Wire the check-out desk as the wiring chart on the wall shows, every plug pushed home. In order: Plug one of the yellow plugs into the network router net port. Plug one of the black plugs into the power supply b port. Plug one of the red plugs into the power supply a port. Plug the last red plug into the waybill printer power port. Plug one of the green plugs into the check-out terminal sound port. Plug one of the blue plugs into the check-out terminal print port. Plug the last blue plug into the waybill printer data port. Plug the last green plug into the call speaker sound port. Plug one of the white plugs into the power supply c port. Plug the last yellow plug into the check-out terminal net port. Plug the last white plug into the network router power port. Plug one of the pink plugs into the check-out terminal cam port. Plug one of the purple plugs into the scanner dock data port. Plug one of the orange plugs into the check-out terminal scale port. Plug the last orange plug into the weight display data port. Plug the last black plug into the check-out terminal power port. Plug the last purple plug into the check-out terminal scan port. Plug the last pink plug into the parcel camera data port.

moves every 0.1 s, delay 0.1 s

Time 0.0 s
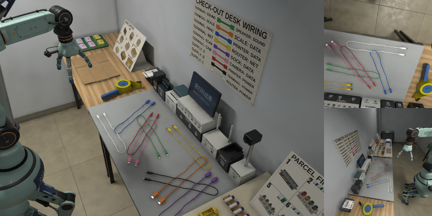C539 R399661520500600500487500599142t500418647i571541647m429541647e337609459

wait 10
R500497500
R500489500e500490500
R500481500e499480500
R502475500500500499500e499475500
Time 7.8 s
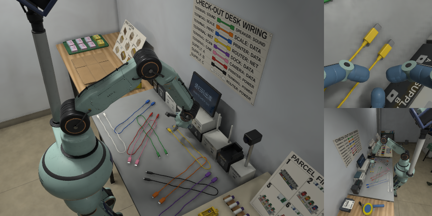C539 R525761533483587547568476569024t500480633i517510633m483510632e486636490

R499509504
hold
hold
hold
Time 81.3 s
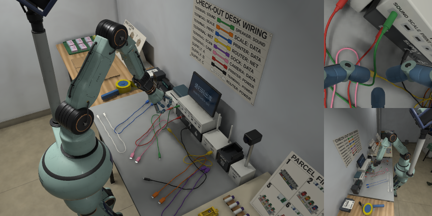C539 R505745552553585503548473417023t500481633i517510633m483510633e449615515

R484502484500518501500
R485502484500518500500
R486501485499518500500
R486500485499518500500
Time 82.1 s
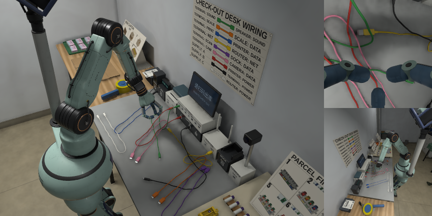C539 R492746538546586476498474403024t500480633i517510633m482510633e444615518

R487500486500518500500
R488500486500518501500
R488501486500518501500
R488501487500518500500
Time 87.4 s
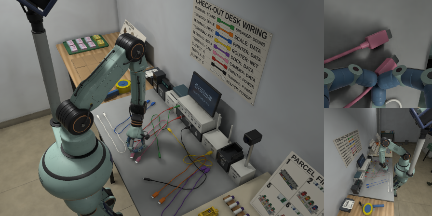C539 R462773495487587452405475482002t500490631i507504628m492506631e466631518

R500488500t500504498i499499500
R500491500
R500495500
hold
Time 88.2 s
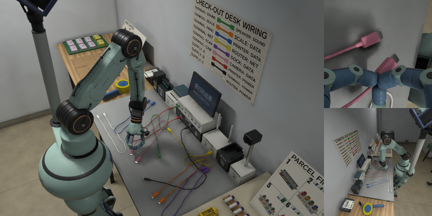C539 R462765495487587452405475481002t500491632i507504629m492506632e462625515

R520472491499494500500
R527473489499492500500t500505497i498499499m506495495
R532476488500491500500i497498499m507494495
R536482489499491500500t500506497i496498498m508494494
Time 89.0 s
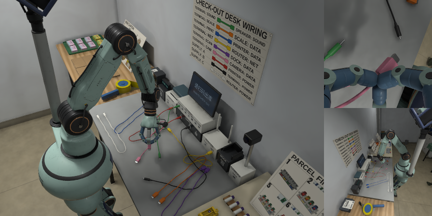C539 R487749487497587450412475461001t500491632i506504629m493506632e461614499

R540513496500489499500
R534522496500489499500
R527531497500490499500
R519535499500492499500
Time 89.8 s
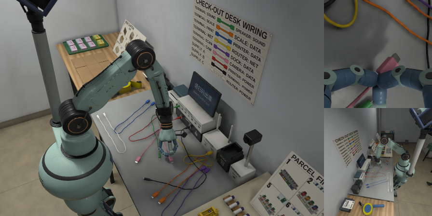C539 R511769483510586451425474439001t500492632i506504630m493506633e479632501

R500513500i496498498m508493494
R500507500t500505497i497498499m506494495
hold
hold
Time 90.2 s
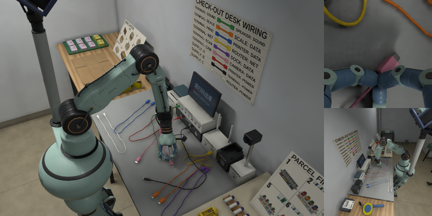C539 R511775484511587451425475439001t500492632i506504630m493506633e481637503

hold
Rt500504497i498499498m505495495
Rt500498498i503502500m499499497
Rt500491501i509505502m492502499
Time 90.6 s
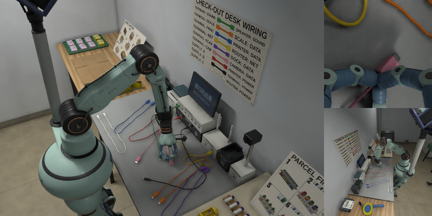C539 R511775484511587451425475439001t500491633i506504630m493506633e481637503

Rt500489502i511506503m490504500
Rt500491501i508505502m491504501
hold
hold
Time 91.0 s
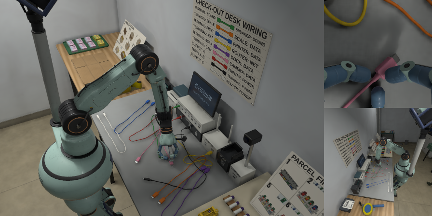C539 R511775484511587451425475439022t500481633i516509632m484509632e481637503

hold
hold
hold
hold
R500499500
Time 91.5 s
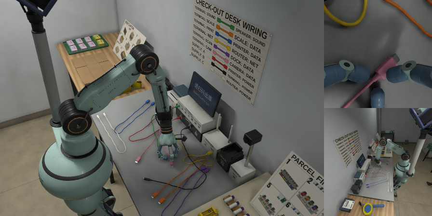C539 R511775484511587451425475439024t500480633i517510632m482510632e481637503

R499491501500499500500
R498480503500497500500
R495472511500493500500
R491469522500488500500
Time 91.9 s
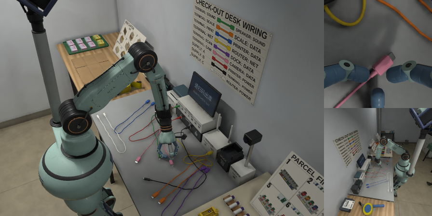C539 R511771484512587452426475437024t500480633i517510632m482510632e479633502

R490470529499485500500
R489473531499483500500
R489477530500482501500
R489480529500482501500
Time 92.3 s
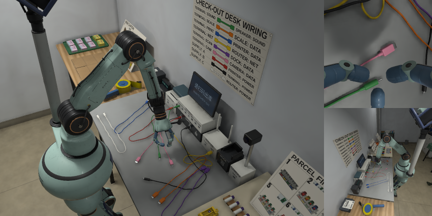C539 R507758496523586455442475423024t500480633i517510632m482510632e467622505

R489484529500483500500
R489487529500482500500
R490491527500482500500
R490492528500482500500
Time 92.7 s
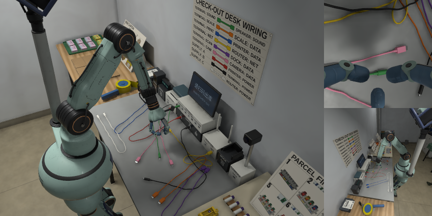C539 R502750509534586463465475410024t500480633i517510632m482510632e457616508

R490494528500482501500
R490496526500482501500
R490496526501482500500
R491497527501482500500
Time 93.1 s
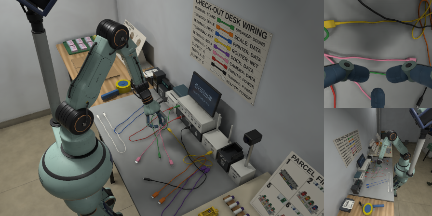C539 R498747521543586473491474404024t500480633i517510632m482510632e450613511

R491498526500483500500
R491499526500482500500
R490499526500482501500
R491500525500482501500
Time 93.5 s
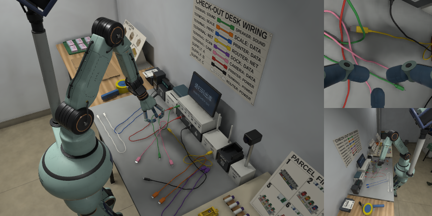C539 R494746534549586486518474405024t500480633i517510632m482510632e445612513

R491501526501482500500
R491501526501482500500
R491501526500482500500
R491502526500482500500
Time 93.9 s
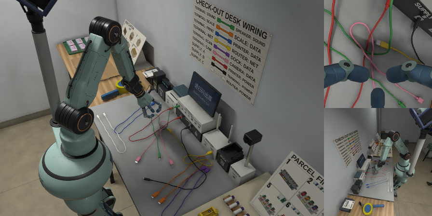C539 R490746546550586499543474413024t500480633i517510632m482510632e443612515

R491502527501482500500
R490502528501482501500
R490503528500482501500
R490505529500481500500
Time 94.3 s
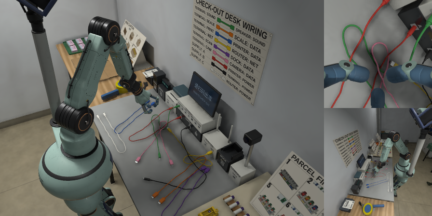C539 R486747558548587513565474428024t500480633i517510632m482510632e441613518

R491506529501481500500
R490507530501482500500
R489510532500482501500
R490512534500482501500
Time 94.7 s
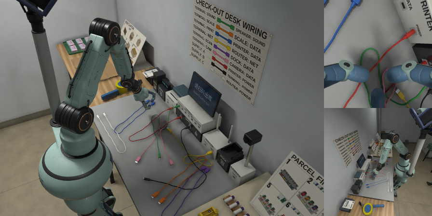C539 R482750571543587526582474449024t500480633i517510632m482510632e441616522

R490515534501483500500
R491517534501484500500
R495519528501487500500
R499520520501490501500
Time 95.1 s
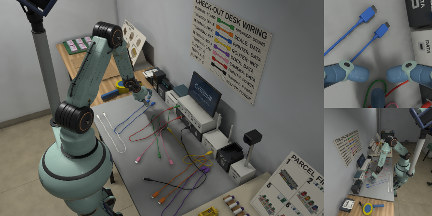C539 R477757586535587536593474472024t500480633i517510632m482510632e442623529

R502518513500494501500
R504515508500497500500
R503510505
R501505503
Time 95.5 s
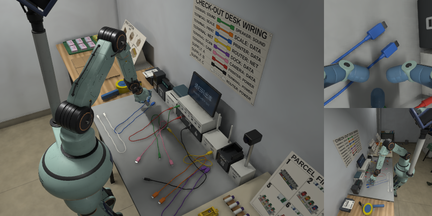C539 R477765593530587539595475482024t500480633i517510632m482510632e445631534

hold
hold
hold
R508506507501498500500
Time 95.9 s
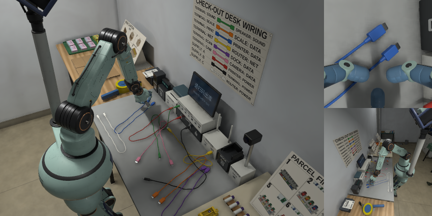C539 R478766593530587539595475482024t500480633i517510632m482510632e445632535

R515513515501497500500
R515517515500498500500
R511517512500498500500
R506515507
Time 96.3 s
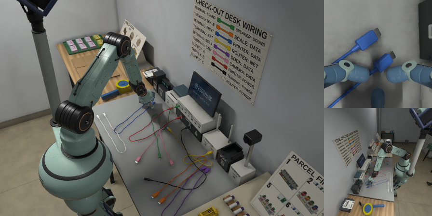C539 R483772599529587541596475485024t500480633i517510632m482510632e449638537

R502511503
R500506501
R500502500
hold
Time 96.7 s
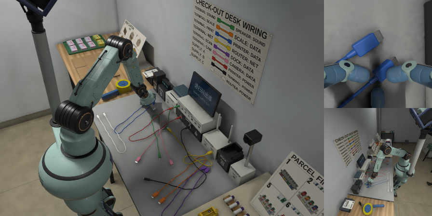C539 R484776600529586541596475486024t500480632i517510632m482510632e450643539

hold
R500502500t500505500i496497500m504498500
R499503501
R499503501t500505500i496497500
R500503501t500504501i496498500m503498501
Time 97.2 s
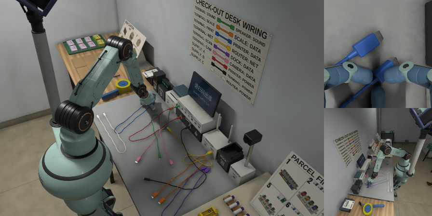C539 R484776600529586541596475486016t500484632i514508632m486509632e450643539

Ri496498500m504498500
Rt500499500i500500501m504497500
R500504499m504497500
Rm502499500
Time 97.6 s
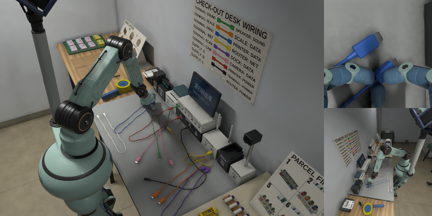C539 R484776601529586542596475486012t500486633i514508632m489506633e450643540

Rt500503499i496498499m503498498
Rt500505498i494497497m504498496
hold
hold
R500503500i497498499
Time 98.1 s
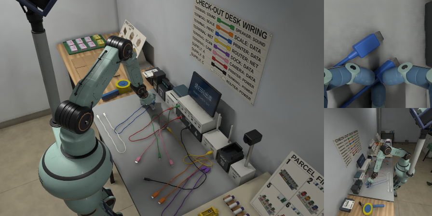C539 R484776600529586541596475486010t500487632i512507631m490507632e450643540

R500502500i498498500m504497497
R500499500
R500496500
R500492500t500503498i496498498m504497497
R500489500t500504498i495498498m504497497
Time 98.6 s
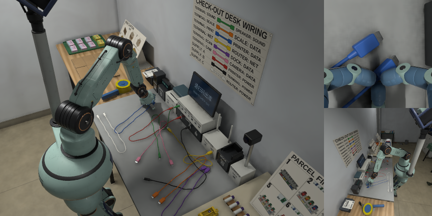C539 R484775600529586541596475486007t500488631i511506631m492506631e450643539

R500486500t500503499i498499499m503497498
R500486500t500503499i498499500m504497498
R500487500
R500491500t500502499i500500501m503497498
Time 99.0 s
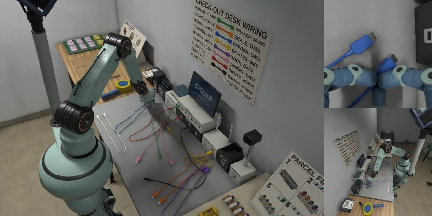C539 R484770600529586541596475486003t500490631i507504629m492506631e449638537

R500495500t500503499
Ri499499500m504496497
Rt500504498i498499499m505496496
Rm506495496
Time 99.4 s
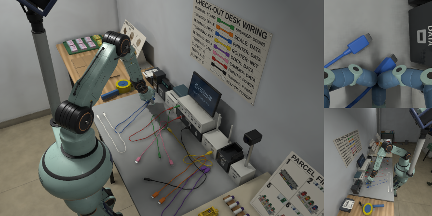C539 R484767600529586541596475486003t500490632i507504630m492506632e448636536

R500499500t500504498i498499499
R500492500500501500500
R501483498501502500500
R504475490501504500500
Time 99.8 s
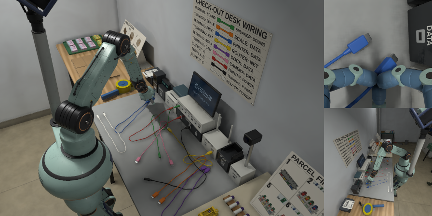C539 R484766600529586541596475485002t500490632i507504629m493506632e448635536

R508469480501506500500
R512469470502508499500
R516473463502510499500t500505497i497498499m507495495
R518480459502512499500t500506496i496498498m508494494
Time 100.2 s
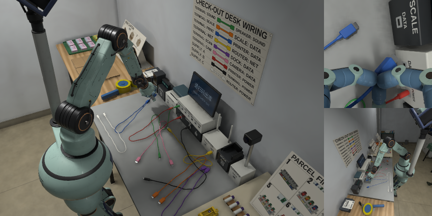C539 R487753592533585541594475476002t500490632i507504630m493506632e447624527

R520488455502513499500t500507496i495497497m509493493
R520494452502513499500
R520498452502513498500
R520499454502513498500t500507495i495497496
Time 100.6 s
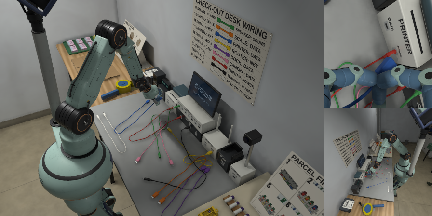C539 R496746573541583537588475459001t500491633i506503630m493506633e448616517

R521499453502513498500
R521498453502512498500
R521498455502511498500t500507496i495498497
R523504467501509498500t500507495i495497496
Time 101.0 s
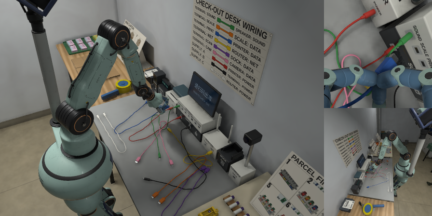C539 R505745552550581532578475442001t500491633i506503630m493506633e453613509

R525512481500507498500t500506496i496498498m508494494
R524516496500505499500
R521516506500503500500
R517511509i497498498m507494494
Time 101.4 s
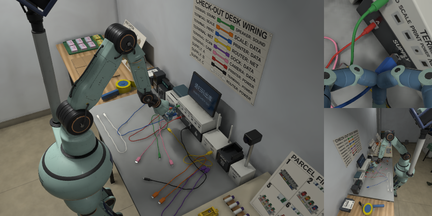C539 R515749543555579527570474434001t500491633i506503630m493506633e460617507

R513506507
R507502504
hold
hold
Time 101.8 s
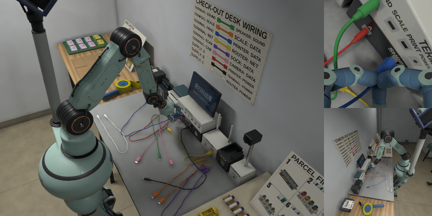C539 R521753545555579526569474433001t500491633i506503630m493506633e463621509

hold
R501500501
R503499502
R504499503
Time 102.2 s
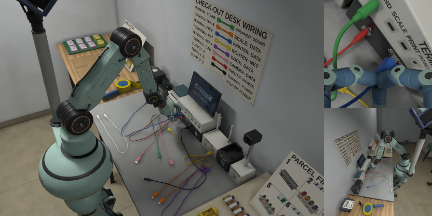C539 R522753546555579527570474433001t500491633i506503630m493506633e463621509

R505499503500501500500
R505500503
R505500503
R505499503500500501500
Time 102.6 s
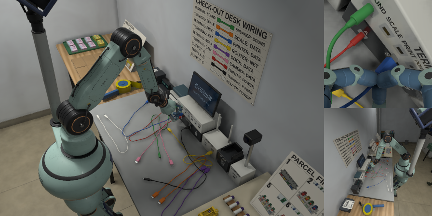C539 R524752547555579526569474432001t500491633i506503630m493506633e464622509

R504499503
R504500503
R504500502
R504500502
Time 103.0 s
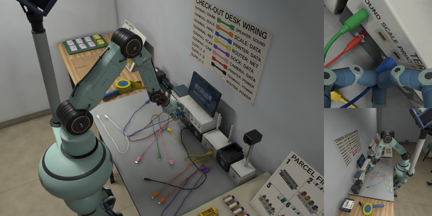C539 R526752548554580526569475432001t500491633i506503630m493506633e464622509

R505500502
R505500503
R506500503i496498497m508494493
R507500503t500507496i495497497m509493493
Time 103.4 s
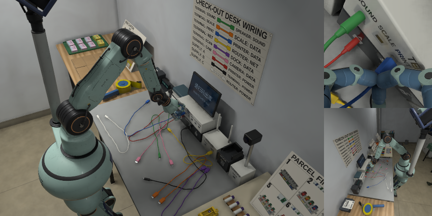C539 R527752549554580526569475432001t500491633i506503630m492506633e465623509

R508499504t500508495i495497496m510493492
R508499505
R509500504
R508500504
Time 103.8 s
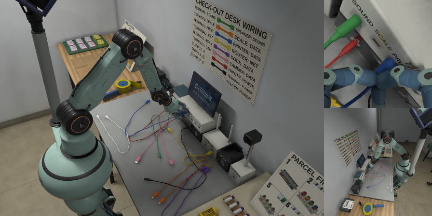C539 R528752550554580526569475433001t500491633i505503630m492505633e465623509

hold
hold
R501500501
hold
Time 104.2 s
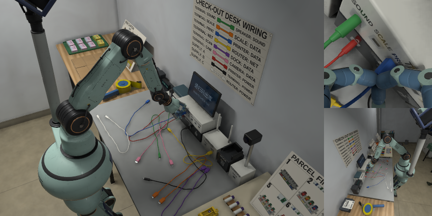C539 R528752550554580526569475433001t500491633i505503630m492505633e465623509

R502501501
hold
hold
hold
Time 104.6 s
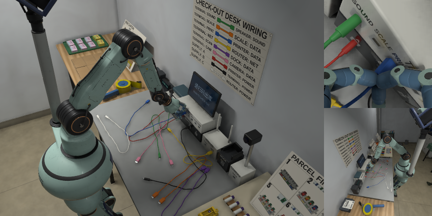C539 R528752550554580526569475432001t500491633i506503630m492506633e465623509

R501500500t500506495i496498497m509494493
R499499499t500502498i501500500m503497496
R497500499t500496499i506503502m497500499
R496500498t500494500i507504503m495502500
R494499497t500494500m494502500
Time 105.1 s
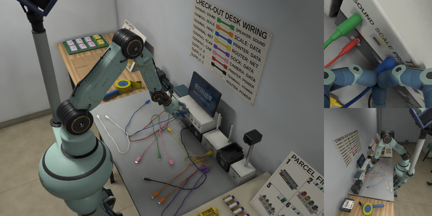C539 R528752549554580526569475432005t500489632i509504631m491506632e465623509

R493496497
R489488496t500499500m498500500
R484481498500499500500
R475484509499497501500
